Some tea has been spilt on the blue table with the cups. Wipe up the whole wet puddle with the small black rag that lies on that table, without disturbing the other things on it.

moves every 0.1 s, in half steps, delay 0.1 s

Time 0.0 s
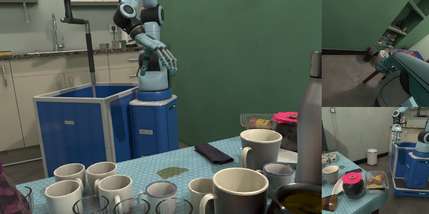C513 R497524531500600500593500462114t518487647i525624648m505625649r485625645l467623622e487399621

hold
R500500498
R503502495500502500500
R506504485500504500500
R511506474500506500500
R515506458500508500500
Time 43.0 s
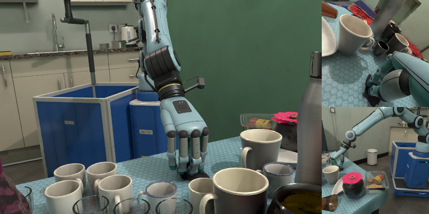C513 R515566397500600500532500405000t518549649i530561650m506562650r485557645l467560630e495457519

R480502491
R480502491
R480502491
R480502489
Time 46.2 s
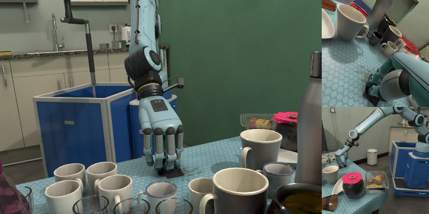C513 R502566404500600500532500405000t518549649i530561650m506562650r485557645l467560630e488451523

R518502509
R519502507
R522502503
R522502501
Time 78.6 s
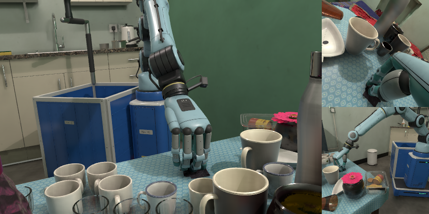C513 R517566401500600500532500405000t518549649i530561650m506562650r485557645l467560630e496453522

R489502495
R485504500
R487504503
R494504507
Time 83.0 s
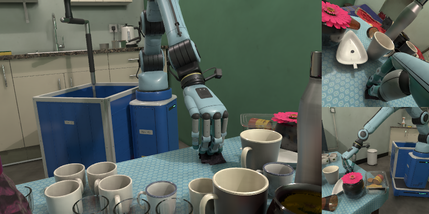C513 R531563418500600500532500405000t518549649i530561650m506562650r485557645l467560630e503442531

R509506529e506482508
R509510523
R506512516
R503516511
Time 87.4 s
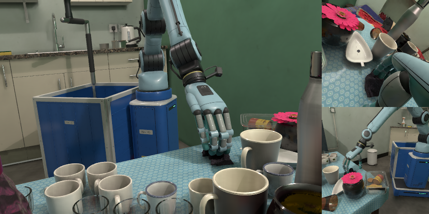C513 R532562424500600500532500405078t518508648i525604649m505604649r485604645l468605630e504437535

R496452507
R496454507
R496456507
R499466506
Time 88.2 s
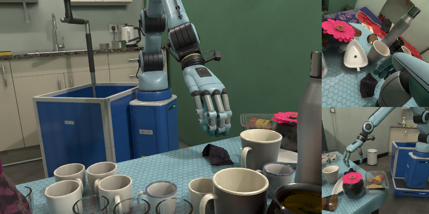C513 R532550425500600500532500405078t518508648i525604649m505604649r485604645l468605630e503431540

R500498500
hold
hold
R499496506t500497500i500503500m500503500r500504500l499505498
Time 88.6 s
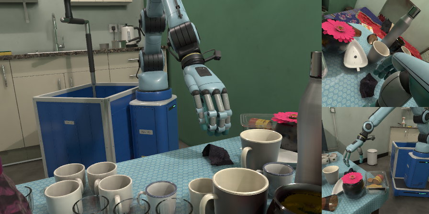C513 R532550425500600500532500405078t518508648i525604649m505604649r485604645l468605630e503430540

R495492511t500493500i500506500m500507500r500507500l499508497
R493484521t500490500i500509500m500510500r500510500
R490478532t500489500i500510500m500511500r500510500l500508497
R486470546t500490500i500510500m500510500r500510500l500508497
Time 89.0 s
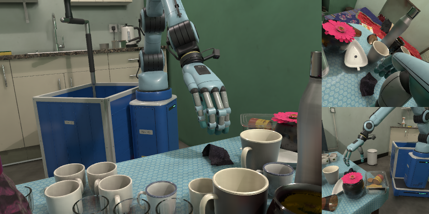C513 R531549427500600500532500405096t517499648i525612649m505612649r485613645l468610629e503429541

R481464557t500490498i500508499m500510500r500509500l500508496
R477458568i500506499m500507500r500507500l499508496
R475454576l499507496
R473448582l498507496
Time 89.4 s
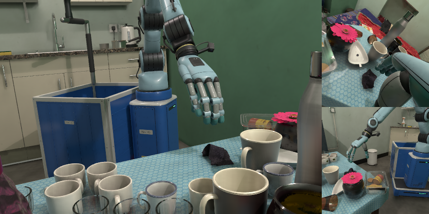C513 R528543436500600500532500405114t517488647i525624648m505624649r485625645l468618625e501423549

R472444586
R472444586
R473446582l499504498
R475450576
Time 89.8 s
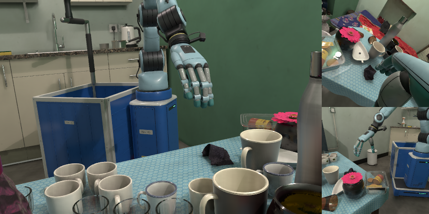C513 R524535449500600500532500405114t517487647i525624648m505624649r485625645l467619624e498414561

R479454569
R480462561
R485468552
R488476538
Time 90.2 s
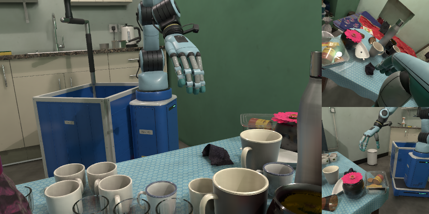C513 R521528460500600500532500405114t517487647i525624648m505624649r485625645l466623622e495407573

R491482527
hold
hold
hold
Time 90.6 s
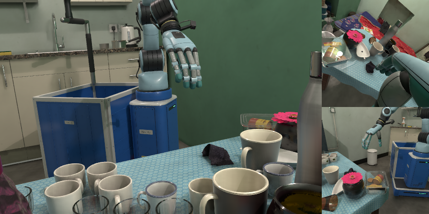C513 R519525464500600500532500405114t517487646i525624648m505624649r485625645l466623622e494404579

hold
hold
hold
hold
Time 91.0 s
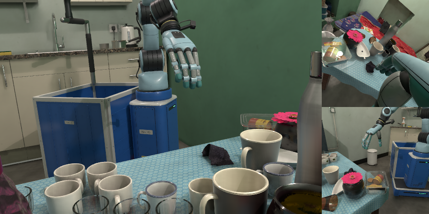C513 R519525464500600500532500405114t517487646i525624648m505624649r485625645l466623622e494404579

hold
hold
hold
hold
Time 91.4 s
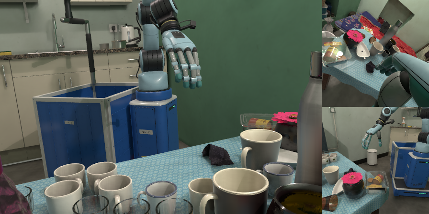C513 R519525464500600500532500405114t517487646i525624648m505624649r485625645l466623622e494404579

hold
hold
hold
hold
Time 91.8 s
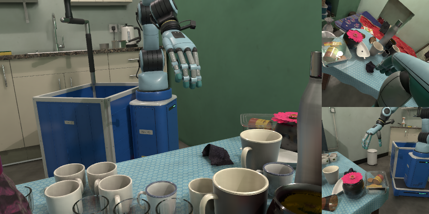C513 R519525464500600500532500405114t517487646i525624648m505624649r485625645l466623622e494404579

hold
hold
hold
hold
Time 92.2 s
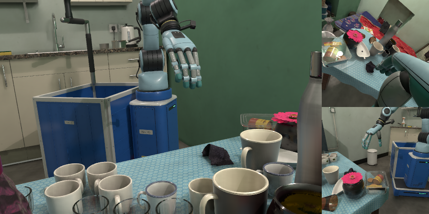C513 R519525464500600500532500405114t517487646i525624648m505624649r485625645l466623622e494404579

done
